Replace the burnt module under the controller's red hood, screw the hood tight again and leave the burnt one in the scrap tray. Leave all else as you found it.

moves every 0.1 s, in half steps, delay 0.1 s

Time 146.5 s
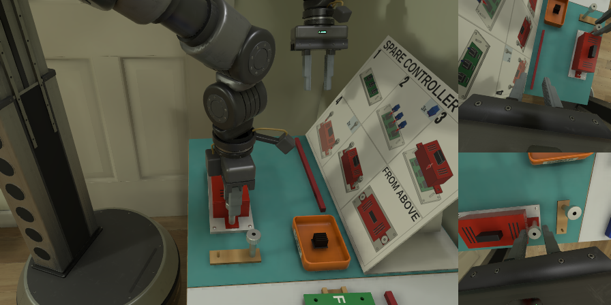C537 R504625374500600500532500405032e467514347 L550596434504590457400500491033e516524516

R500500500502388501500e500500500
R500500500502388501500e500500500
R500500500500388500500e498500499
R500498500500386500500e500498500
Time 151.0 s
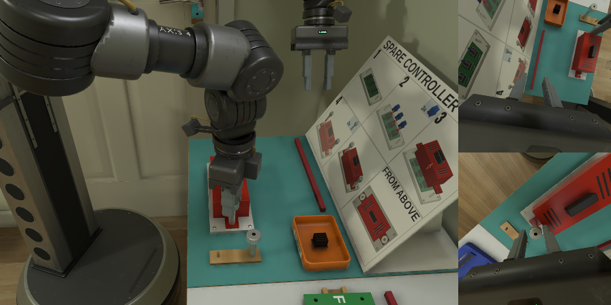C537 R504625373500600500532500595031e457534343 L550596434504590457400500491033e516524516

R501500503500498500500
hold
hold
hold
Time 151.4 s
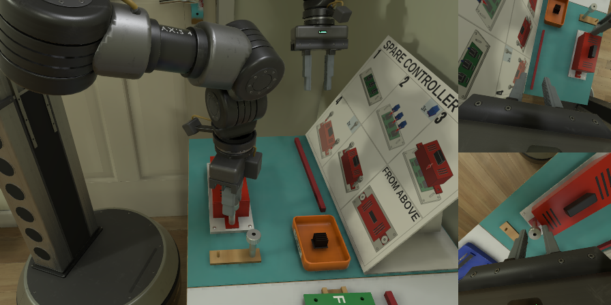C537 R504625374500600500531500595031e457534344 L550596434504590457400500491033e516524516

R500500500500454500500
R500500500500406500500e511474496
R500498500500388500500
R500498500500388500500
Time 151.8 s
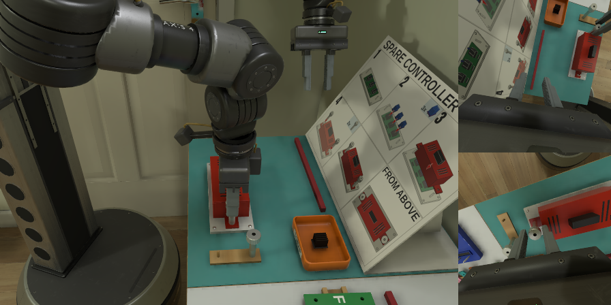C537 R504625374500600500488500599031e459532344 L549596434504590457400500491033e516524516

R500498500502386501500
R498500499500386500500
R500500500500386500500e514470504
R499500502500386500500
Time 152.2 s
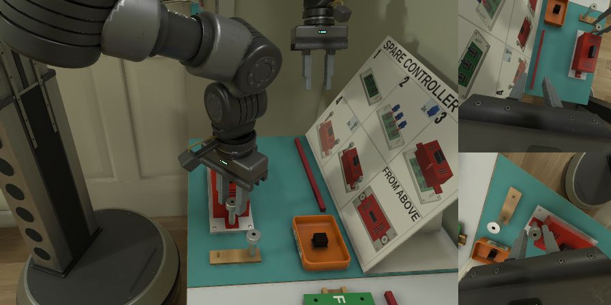C537 R504625374500600500418500558031e461527343 L550596434504590457400500491033e516524516

R500498500500388500500
R500500500500388500500
R500498500500386500500e516468509
R497500501500388500500
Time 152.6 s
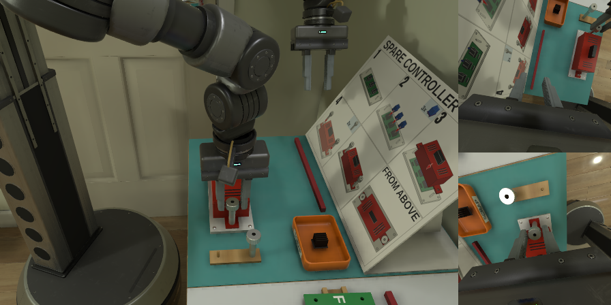C537 R504625374500600500402500478031e464521345 L550596434504590457400500491033e516524516

R500498500500386500500
R500500500500386500500
R500498500502388501500
R500498500502386501500e502492501
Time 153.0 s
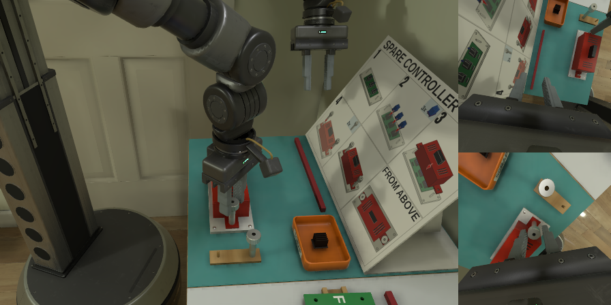C537 R504625374500600500452500413031e467515347 L550596434504590457400500491033e516524516

R500500500500388500500e500502500
R498500499500388500500e500500500
R500500500500388500500e498500499
R500500500501388498500e499504497
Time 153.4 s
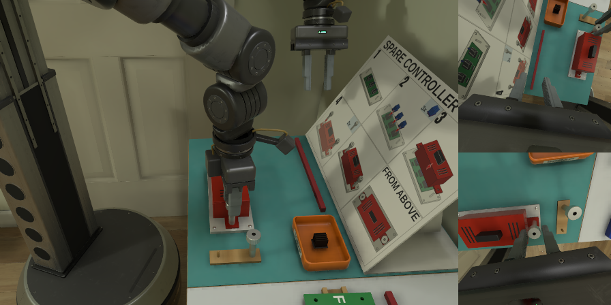C537 R504625374499600500532500405031e467514348 L550596434504590457400500491033e516524516

R500500500500388500500e500498500
R500500500500386500500e500498500
R500500500500388500500e500500500
R500500500500386500500
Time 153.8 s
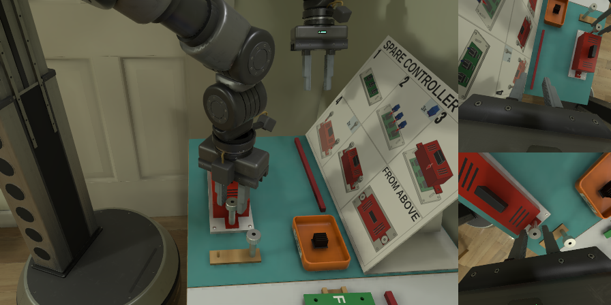C537 R504625374500600500592500460031e467514348 L550596434504590457400500491033e516524516

R500500500500386500500e510484511
R500498500500396500500
R497500501502432501500
R500498500
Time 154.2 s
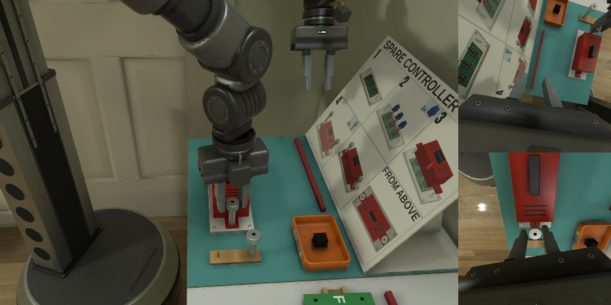C537 R504625374500600500593500536031e469511349 L550596434504590457400500491033e516524516

R500500500500496500500
R500500500500500500469
hold
hold
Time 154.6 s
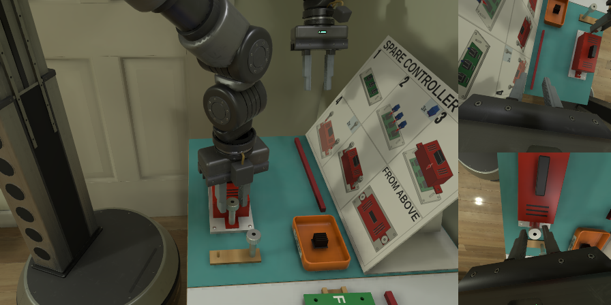C537 R504625374500600500591500541031e469510350 L550596434504590457400500491033e516524516

hold
hold
R498500499
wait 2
R498500499500546500500
R498500499499590502500
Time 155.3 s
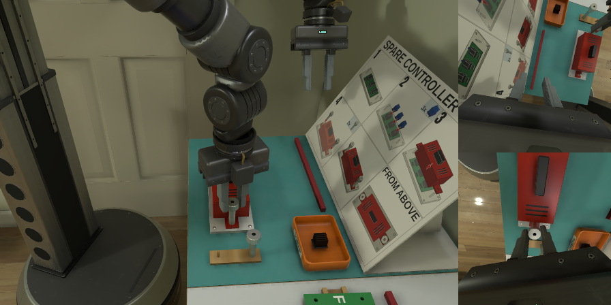C537 R504625374500600500593500538024e469510350 L550596434504590456400500491033e516524516

R498500499499608502500
R498500499500608500500
R498500499500608500500
R498500499500610500500
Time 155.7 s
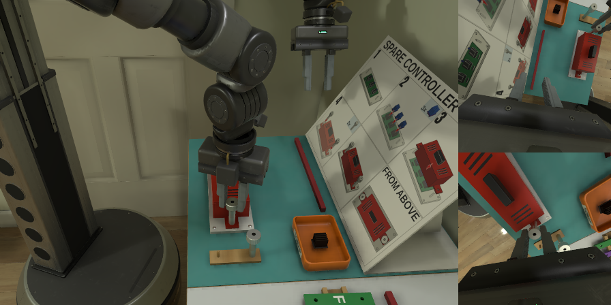C537 R504625374500600500592500462024e467515347 L550596434504590457400500491033e516524516

R498500499500610500500
R498500499500608500500
R498500499500608500500
R498500499500608500500
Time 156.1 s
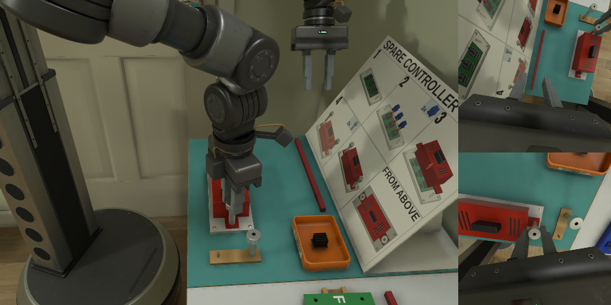C537 R504625374500600500536500407024e463521344 L550596434504590457400500491033e516524516

R498500499500610500500
R498500499500610500500
R498500499500608500500
R498500499500608500500
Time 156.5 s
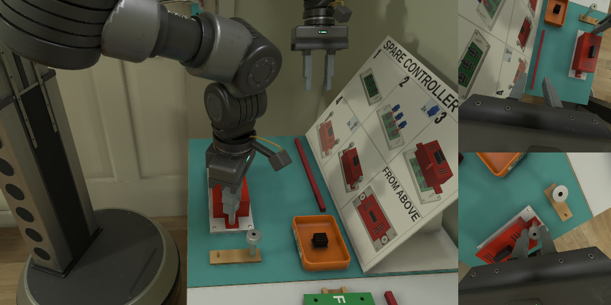C537 R504625374500600500458500409024e461527343 L550596434504590457400500491033e516524516

R498500499500610500500e491518500
R498500499500610500500
R498500499500608500500
R499500497500608500500e497510501
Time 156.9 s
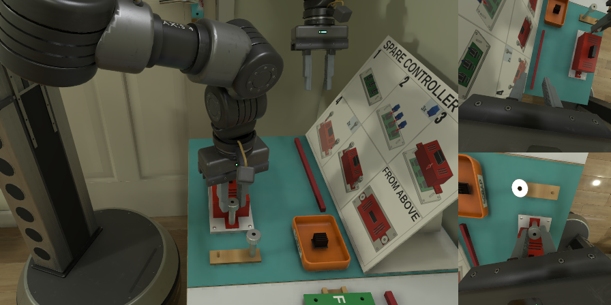C537 R504625374500600500405500468024e458532343 L550596434504590456400500491033e516524516

R499500497500608500500e502502501
R498500499500608500500e503498499
R498500499500608500500
R498500499500610500500e500500500
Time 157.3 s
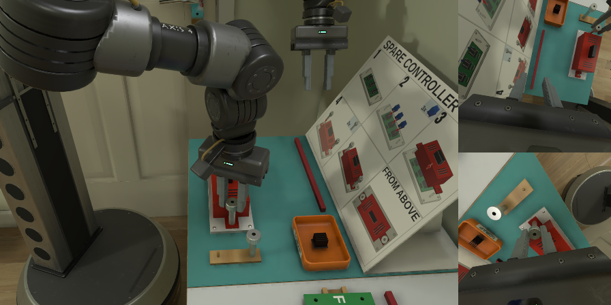C537 R504625374500600500410500544024e458533343 L550596434504590456400500491033e516524516

R498500499500612500500e502494501
R500500500500608500500e502498501
R502500501500610500500e502498501
R504498502500610500500
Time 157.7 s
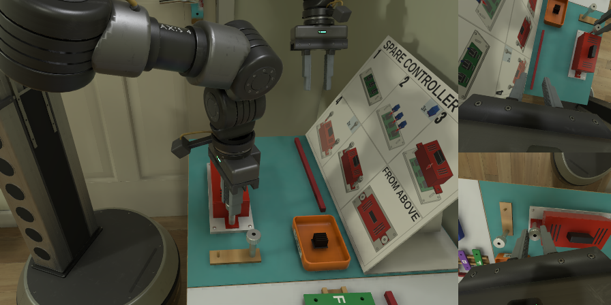C537 R504625374500600500470500595025e458533343 L549596434504590457400500491033e516524516

R504498500500610500500e499502502
R503500499500602500500e500500500 L500500500
R499500497498566499500
hold
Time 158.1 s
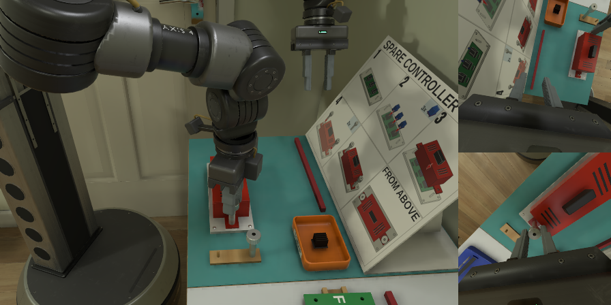C537 R504625374500600500543500590025e458533344 L550596434504590457400500491033e516524516

R498498499
hold
R498498499500500500500
hold
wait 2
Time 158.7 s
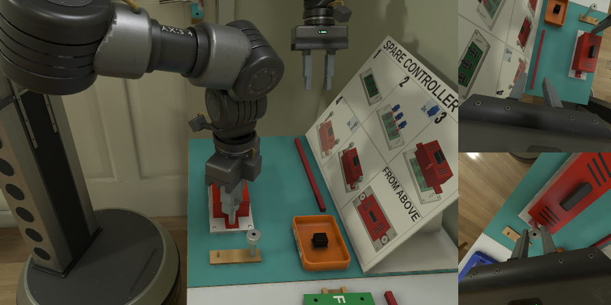C537 R504625374500600500547500588024e458534344 L550596434504590457400500491033e516524516

hold
R498500499500500500512
hold
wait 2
R500494500500496500500
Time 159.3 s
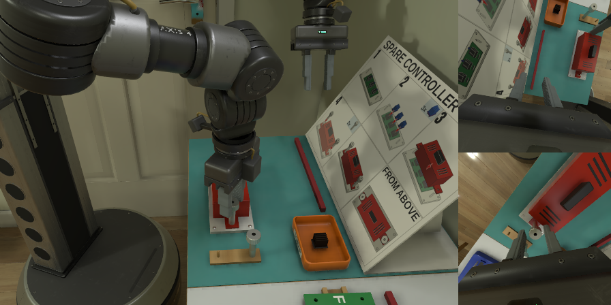C537 R504625374500600500548500588036e457534343 L550596434504590457400500491033e516524516

R500474500500488500500
R503458497500478500500e509466489
R514470478500472500500e508462488
R522492457500472500500
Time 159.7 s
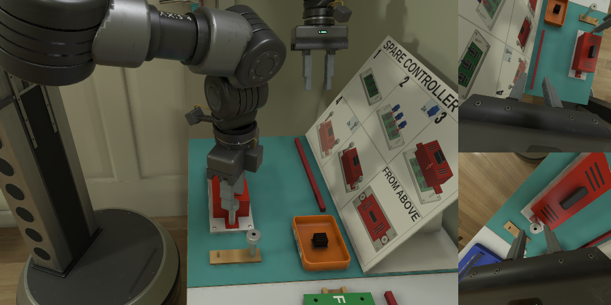C537 R505620373500600500537500593036e458530342 L550596434504590457400500491033e516524516

R526502444500472500500
R528502444500472500503
R527502446500472500500
R524502452500476500500
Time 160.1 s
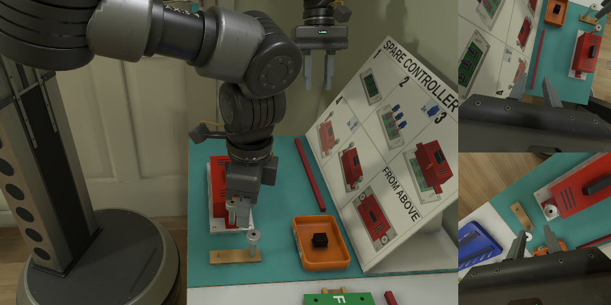C537 R510620362500600500517500599037e459526341 L550596434504590457400500491033e516524516

R515500472500486500500
hold
R500500500
hold
hold
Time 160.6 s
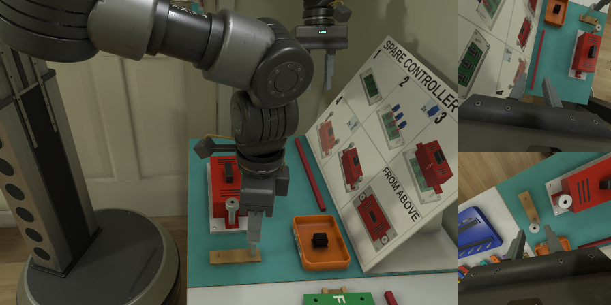C537 R513620357500600500508500600039e461525342 L550596434504590457400500491033e516524516

hold
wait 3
R500512500500486500497
R500526500500472500495
R501532498500466500500
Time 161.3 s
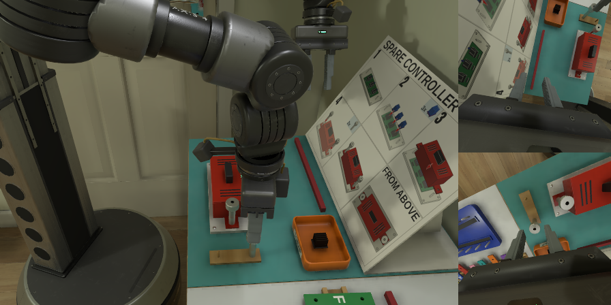C537 R513622356500600500501500600034e461525342 L550596434504590457400500491033e516524516

R503528499500462500500
R500518500500438500500
R499506502500410500500
R500498500499396497500e510474498
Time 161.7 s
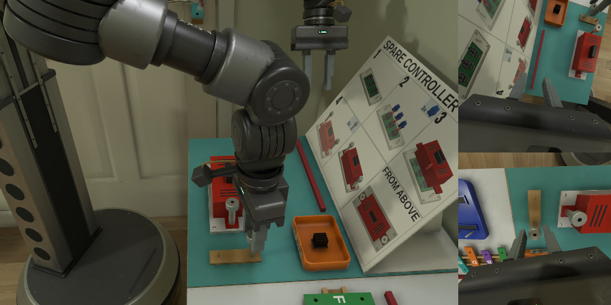C537 R513627356499600500463500593034e462527346 L550596434504590457400500491033e516524516

R500498500501392498500
R498498499500392500500
R500500500500394500500
R500500500500392500500
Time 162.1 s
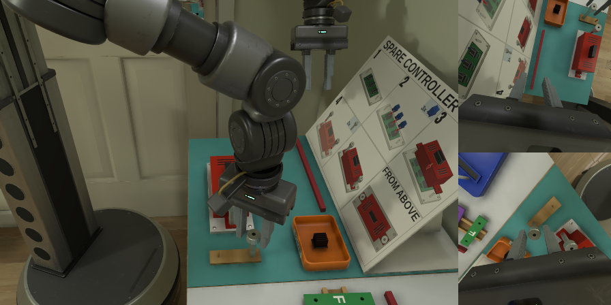C537 R513627356500600500408500539034e464522346 L550596434504590457400500491033e516524516

R500500500500394500500e514474508
R500498500500394500500e510480507
R500498500500394500500e502496501
R500500500500392500500
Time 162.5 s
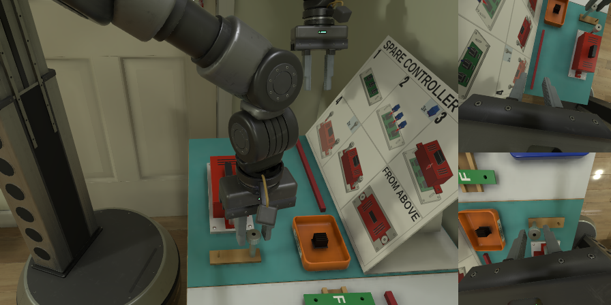C537 R513627356500600500408500462034e466517347 L550596434504590457400500491033e516524516

R498500499500392500500e498498499
R499498502501394498500e500502496
R498500499500394500500e497504497
R500500500500392500500e500502500 L498500499
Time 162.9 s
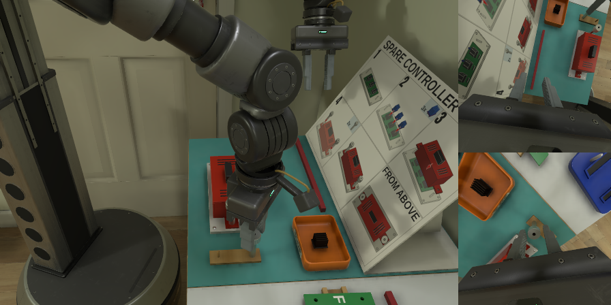C537 R513627356500600500463500407034e466517347 L550596434504590457400500491033e516524516

R500500500500394500500e500500500
R500500500500394500500e500498500
R500500500500394500500e500500500
R500500500502394501500e499498502
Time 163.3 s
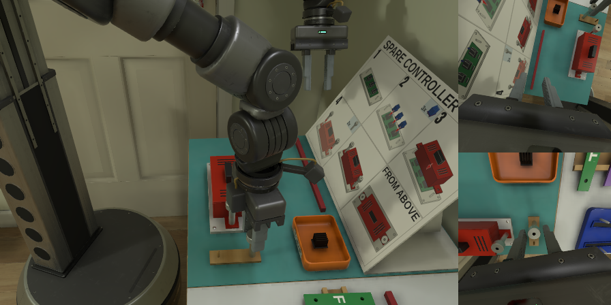C537 R513627356500600500540500408034e466517347 L550596434504590457400500491033e516524516

R500500500502400501500e499496502
R499500502500436500500
hold
hold
